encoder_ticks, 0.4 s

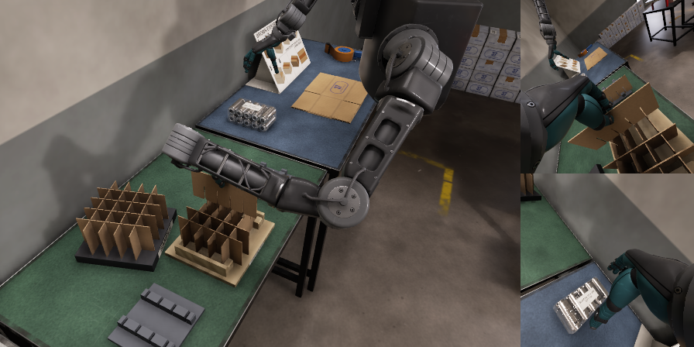R joints 1 118 -38 138 26 -28 89, 374 -390 1047, 0 0 -100, 100 0 0, 96, tips 15 -12 123, 21 106 124, 4 106 125, -13 107 122. L joints 31 42 -29 91 93 -102 -87, 454 245 1016, -4 -7 -100, 48 88 -8, 0, tips 15 -39 124, 23 -52 125, 6 -51 125, -10 -43 56. Torso joints 481. Camera 353 1003 1678, 0 -77 -64, -100 -3 3
2058,3395,1620,3621,2344,1734,3062,96,15,-12,123,21,106,124,4,106,125,-13,107,122,2406,2529,1714,3086,3105,888,1056,0,15,-39,124,23,-52,125,6,-51,125,-10,-43,56,481

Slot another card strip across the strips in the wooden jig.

2059,3398,1619,3621,2346,1736,3063,96,15,-12,123,21,106,124,4,106,125,-13,107,122,2418,2533,1663,3050,3113,912,1008,0,14,-48,121,22,-48,123,6,-46,123,-10,-43,56,480
